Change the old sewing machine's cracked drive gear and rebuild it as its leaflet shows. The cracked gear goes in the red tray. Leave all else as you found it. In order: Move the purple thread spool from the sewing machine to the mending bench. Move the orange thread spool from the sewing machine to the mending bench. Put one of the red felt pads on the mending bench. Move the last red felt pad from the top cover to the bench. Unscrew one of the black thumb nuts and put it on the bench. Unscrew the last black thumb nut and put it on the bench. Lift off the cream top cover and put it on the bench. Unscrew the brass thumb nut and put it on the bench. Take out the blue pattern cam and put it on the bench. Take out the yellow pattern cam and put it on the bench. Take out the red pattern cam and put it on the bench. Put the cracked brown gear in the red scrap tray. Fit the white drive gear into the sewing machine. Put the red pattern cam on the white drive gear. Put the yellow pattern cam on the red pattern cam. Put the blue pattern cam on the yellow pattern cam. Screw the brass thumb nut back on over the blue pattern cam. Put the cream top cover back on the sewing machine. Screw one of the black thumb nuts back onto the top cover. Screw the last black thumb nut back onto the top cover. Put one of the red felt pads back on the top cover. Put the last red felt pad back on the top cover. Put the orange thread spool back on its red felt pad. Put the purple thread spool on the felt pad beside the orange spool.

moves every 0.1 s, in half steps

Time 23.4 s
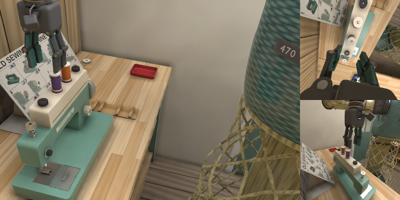C535 R442584405500600500598500480055e482517518

R502524539
R502530527
R503534514
R502538505
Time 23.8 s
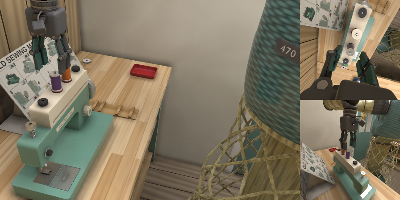C535 R443590411500600500598500480055e487518522

R502538501
R503538499500502500500
R503538499
R502534501
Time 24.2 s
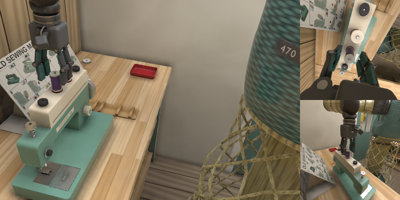C535 R443599412500600500598500479055e486519522

R502526501
R502518501
R503510499e500510500
hold
